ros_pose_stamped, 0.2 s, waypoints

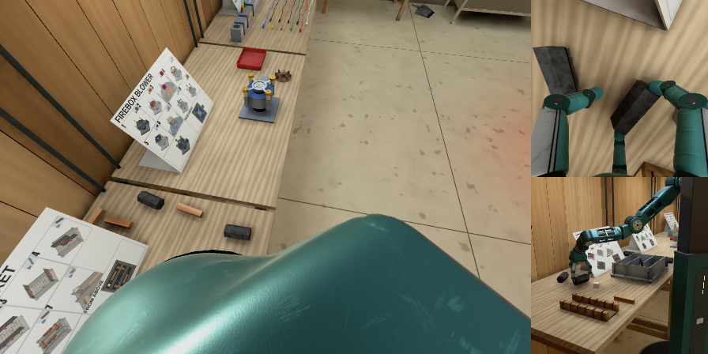R 196 567 51, 12 5 -99, -90 -41 -14, 83, tips 0 -37 152, 49 28 152, -49 28 152. Base. Camera 80 -45 784, 38 -35 -86, -67 -74 0
pose: {position: {x: 0.1960, y: 0.5665, z: 0.0509}, orientation: {x: -0.838, y: 0.541, z: -0.037, w: 0.056}}
gripper: {position: 0.0830}
thumb: {thumb_x: 0.0000, thumb_y: -0.0369, thumb_z: 0.1523}
index: {index_x: 0.0488, index_y: 0.0282, index_z: 0.1523}
middle: {middle_x: -0.0486, middle_y: 0.0281, middle_z: 0.1522}
base: {forward: 0.0000, left: 0.0000, turn_left: 0.000}

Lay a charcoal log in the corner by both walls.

pose: {position: {x: 0.1960, y: 0.5653, z: 0.0748}, orientation: {x: -0.838, y: 0.541, z: -0.038, w: 0.056}}
gripper: {position: 0.0680}
thumb: {thumb_x: 0.0000, thumb_y: -0.0367, thumb_z: 0.1523}
index: {index_x: 0.0349, index_y: 0.0202, index_z: 0.1513}
middle: {middle_x: -0.0348, middle_y: 0.0202, middle_z: 0.1512}
